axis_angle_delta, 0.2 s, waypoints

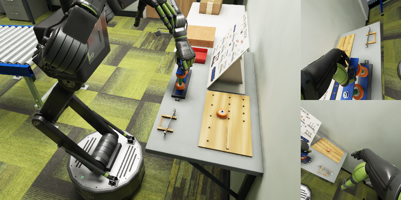R 405 -136 1282, 0 0 -100, 100 0 0, 96, tips 15 -12 123, 21 106 124, 4 106 125, -13 107 122, -28 104 102. L 462 130 944, 0 1 -100, -59 81 1, 10, tips 17 -29 106, 18 -65 107, 6 -44 74, -10 -40 66, -21 -39 60. Base. Camera 595 -816 1599, -22 71 -67, 96 27 -3

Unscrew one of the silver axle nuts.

right position: 0.0 0.1 0.0
left position: -0.1 0.0 0.0; rotation: -0.03 -0.01 -1.00 15.5; gripper: 0.9; thumb: -0.1 -0.1 0.0; index: 0.0 0.0 0.0; middle: 0.0 0.0 0.1; ring: 0.0 0.0 -0.1; little: 0.0 0.0 0.0
base: 0.0 0.0 0.0
